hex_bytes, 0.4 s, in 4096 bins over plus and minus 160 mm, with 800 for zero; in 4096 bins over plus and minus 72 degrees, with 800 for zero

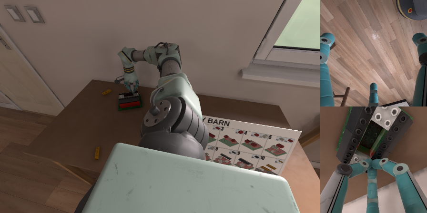R -180 563 670, -1 100 1, -22 -1 97, 0, tips 0 -10 147, 6 1 144, -7 1 144. L -157 320 -665, 0 100 0, 21 0 98, 142, tips 0 82 147, 71 -41 147, -71 -41 147. Base. Head -78 47. Camera 1403, 0 73 68, 100 0 0

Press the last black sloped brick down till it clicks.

7F77F2731800800800FFF8008008007C684D7FC85B8367EF8098107F7800800800000800800800800800800800800800800800800800800
